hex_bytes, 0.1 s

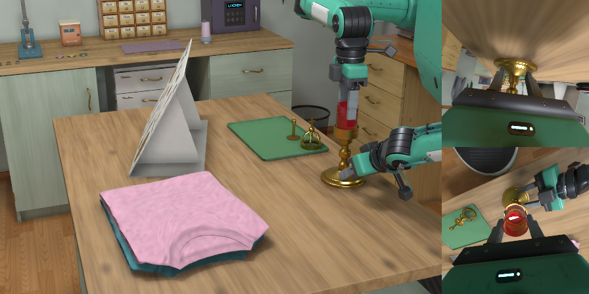R 291 465 1345, 0 100 0, 14 0 -99, 50. L 307 613 1312, -34 61 72, -91 0 -42, 45. Camera 646, -1 38 92, 100 2 0

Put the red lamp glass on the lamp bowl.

80C80482280080080096B800800800800800800973
